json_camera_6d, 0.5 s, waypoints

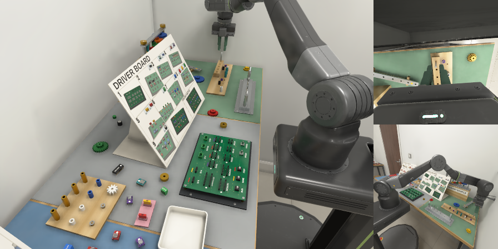R 182 -395 1260, 1 74 68, 97 16 -19, 18. Camera 1372, 1 -79 -62
{"arm": {"position": [0.182, -0.395, 1.260], "rotation": [0.245, -0.657, 0.713, 0.969, 0.156, -0.190], "gripper": 0.018}}

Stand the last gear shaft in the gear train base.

{"arm": {"position": [0.181, -0.363, 1.284], "rotation": [0.245, -0.658, 0.712, 0.969, 0.157, -0.189], "gripper": 0.018}}
